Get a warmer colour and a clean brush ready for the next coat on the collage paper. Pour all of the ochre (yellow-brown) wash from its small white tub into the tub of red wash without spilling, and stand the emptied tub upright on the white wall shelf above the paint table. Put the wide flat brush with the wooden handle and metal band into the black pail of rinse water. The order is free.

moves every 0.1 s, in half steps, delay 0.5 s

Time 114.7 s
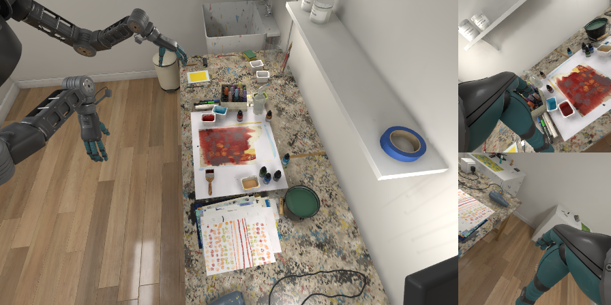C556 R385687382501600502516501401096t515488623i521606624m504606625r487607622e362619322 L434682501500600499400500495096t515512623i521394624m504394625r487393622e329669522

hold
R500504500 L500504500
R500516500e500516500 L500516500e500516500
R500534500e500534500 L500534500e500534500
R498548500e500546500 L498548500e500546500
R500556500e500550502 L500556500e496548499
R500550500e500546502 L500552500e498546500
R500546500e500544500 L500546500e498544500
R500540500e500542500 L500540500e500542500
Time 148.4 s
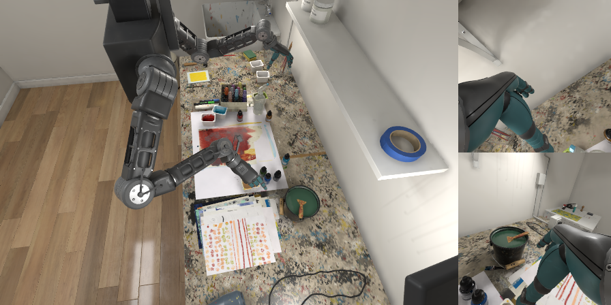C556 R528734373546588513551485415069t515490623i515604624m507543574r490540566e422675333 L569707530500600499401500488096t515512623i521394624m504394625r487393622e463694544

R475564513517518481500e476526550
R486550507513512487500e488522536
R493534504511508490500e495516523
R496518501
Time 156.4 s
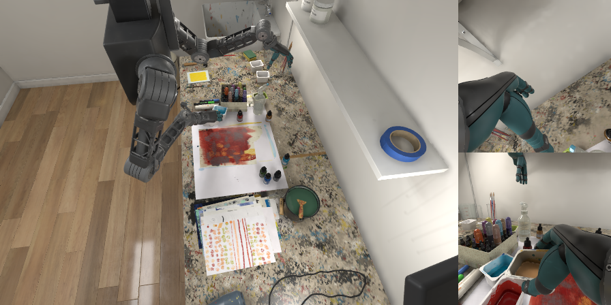C556 R478753481517580558597476506050t515511624i520577625m504576625r487575621e419700368 L569707530501600499401500488096t515512623i521394624m504394625r487393622e463694544

hold
hold
R500500500497500497500t499521497i501489498
R498500501492500492500
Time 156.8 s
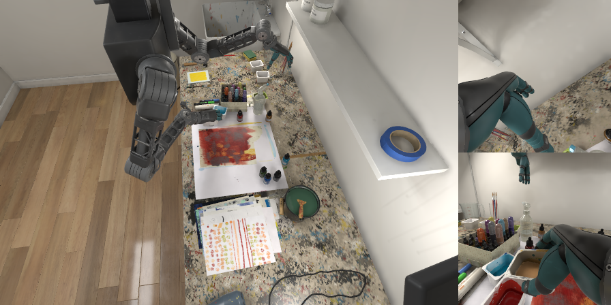C556 R478753482517580558597476506050t515511624i520577625m504576625r487575621e419700368 L569707530501600499401500488096t515512623i521394624m504394625r487393622e463694544

R495500503485500484500
R493500504480500479500
R493502504477500476500
R490502506473500473500
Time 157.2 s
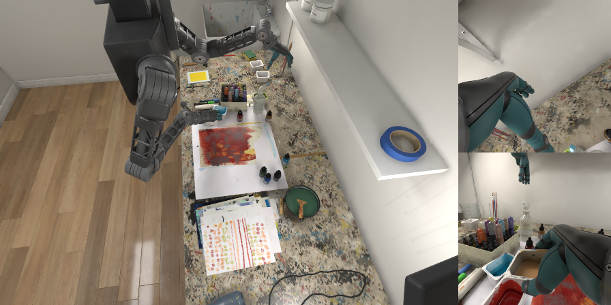C556 R478753482517580558597476506050t515511624i520577625m504576625r487575621e419700368 L568707530501600499401500488096t515512623i521394624m504394625r487393622e463694544

R492504506474500471500
R492502508474500471500
R492502508474500471500
R489500510474500471500
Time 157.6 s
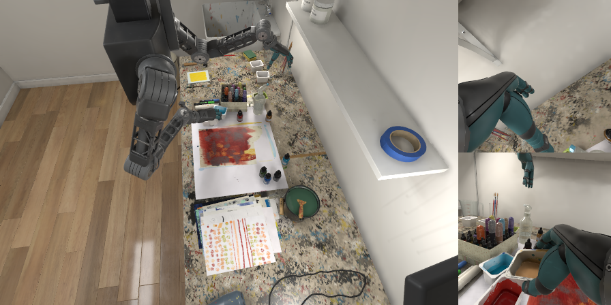C556 R478753482526583549593465509050t514511624i521576625m504576625r487575621e417701371 L568707530500600499401500488096t515512623i521394624m504394625r487393622e463694544

R489500510472500471500
R489500512471500473500
R489500512473500473500
R487500511473500473500
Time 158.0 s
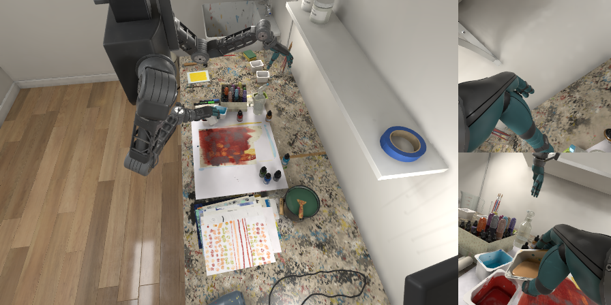C556 R477754483544584532584449517050t514511624i521576625m504576625r487575621e416702377 L569707530500600499401500488096t515512623i521394624m504394625r487393622e463694544

R487500511474500471500
R487498513474500471500
R487498513473500473500
R487498511473500473500
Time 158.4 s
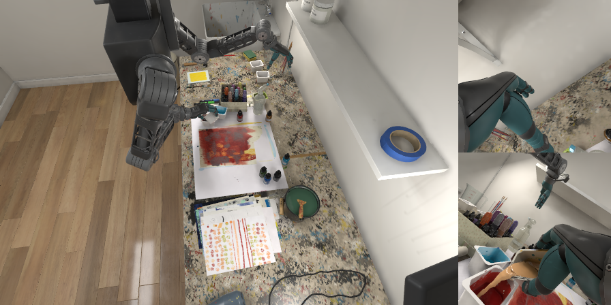C556 R475753484560578516573438529050t514511624i521576625m504576625r487575621e416703383 L568707530501600499401500488096t515512623i521394624m504394625r487393622e463694544

R487500511474500471500
R487500511474500471500
R487502513475500476500t501520497i499489498r501497500
R489502512478500479500
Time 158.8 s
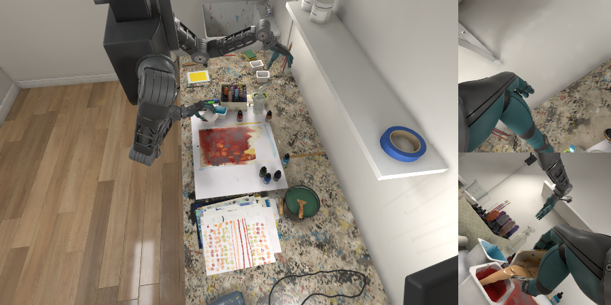C556 R473753486575566503559431541050t514511624i521576625m504576625r487575621e416704390 L569707530501600499401500488096t515512623i521394624m504394625r487393622e463694544

R492502508483500484500
R495500505488500489500
hold
hold
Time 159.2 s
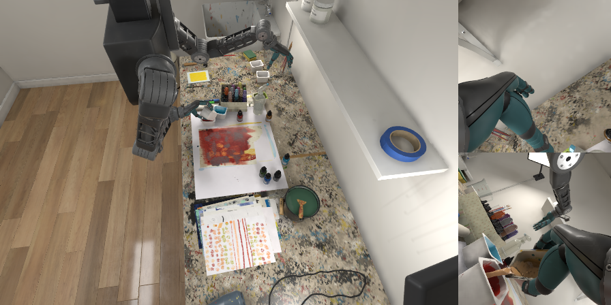C556 R471752488587549492545429554050t514511624i521576625m504576625r487575621e418705397 L569707530501600499401500488096t515512623i521394624m504394625r487393622e463694544

hold
hold
hold
R502500499503500503500
